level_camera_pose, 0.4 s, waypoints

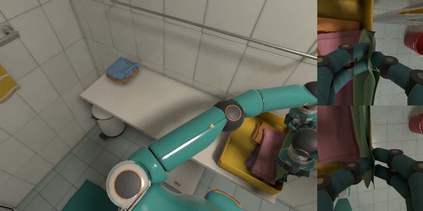R 449 654 213, 33 94 4, 82 -26 -51, 0, tips 0 -6 143, 12 10 146, -12 9 145. L 555 652 383, 33 94 4, 81 -27 -52, 0, tips 0 8 144, 12 -9 146, -12 -8 145. Base. Camera 1667, -2 79 61, 100 2 0
R612663303533594504582474449000t500500500i500500500m500500500 L639663346533594504581473448000t500500500i500500500m500500500 B500500500

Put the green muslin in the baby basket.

R605675307546589495577457452000t500509496i500489496m500492496 L631674350547588496576457452000t500490496i500510496m500508497
